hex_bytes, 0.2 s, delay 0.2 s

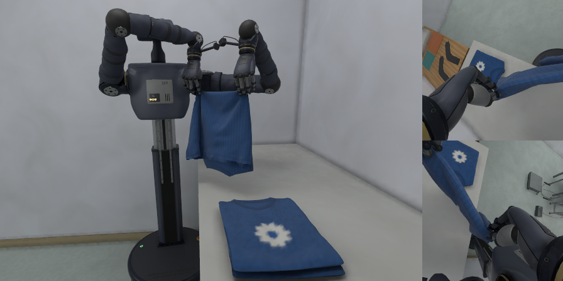R -58 15 1030, 14 91 40, -30 42 -85, 0, tips 12 41 123, 22 51 126, 1 51 127, -13 47 122, -27 49 109. L 123 15 883, 17 91 39, 37 -42 83, 0, tips 23 -37 125, 22 -53 127, 4 -49 125, -13 -47 122, -28 -48 109. Base. Camera 447, 0 23 97, 100 2 0

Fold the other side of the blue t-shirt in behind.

8027FD7FC800800800FFF80080080080080080080080080080080080080080080080480B808800800800FFF8008008008008008008008008008008008008008008007FD800946
